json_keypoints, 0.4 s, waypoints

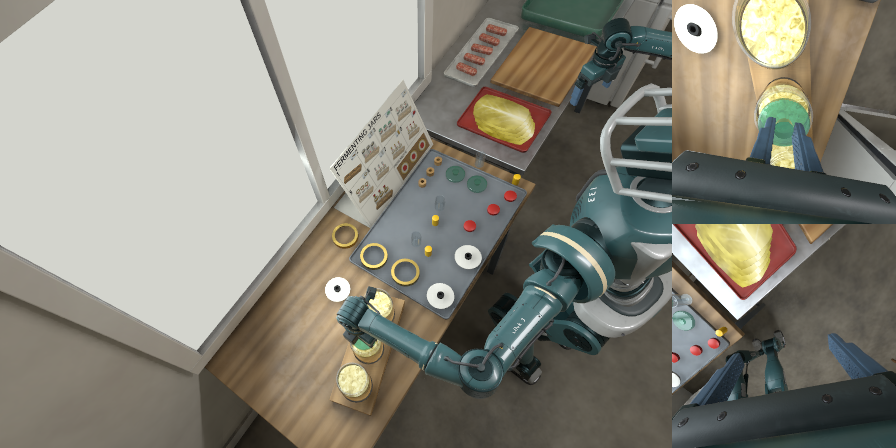R 379 -335 285, 0 0 -100, -17 -99 0, 110. L 284 652 176, 0 0 -100, -98 -21 0, 23. Base. Camera -50 750 1400, 47 -18 -87, -60 -78 -16
{"right": {"points": [378.5, -335.1, 405.5, 389.8, -270.9, 285.6, 367.7, -399.0, 285.3]}, "left": {"points": [284.2, 652.2, 296.5, 263.0, 647.6, 176.5, 304.9, 656.8, 176.4]}, "base": [0.0, 0.0, 0.000]}

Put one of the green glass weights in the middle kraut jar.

{"left": {"points": [284.4, 652.5, 283.2, 266.8, 648.6, 163.3, 301.9, 656.3, 163.2]}, "base": [0.0, 0.3, 0.000]}
